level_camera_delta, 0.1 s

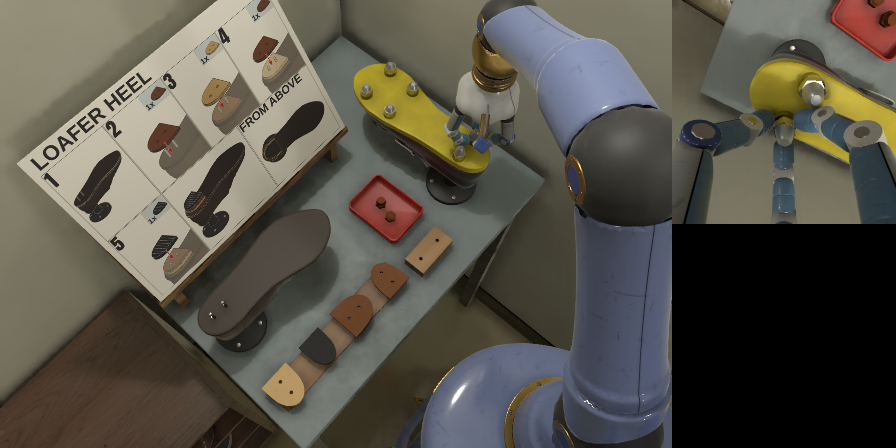R 176 853 518, 0 100 0, -74 0 67, 19, tips 0 -17 147, 15 9 147, -16 9 146. Base. Camera 1008, -5 92 40, 100 5 0

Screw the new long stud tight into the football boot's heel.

R500500500500500500491t500503500i499499499m506497500 B500500500
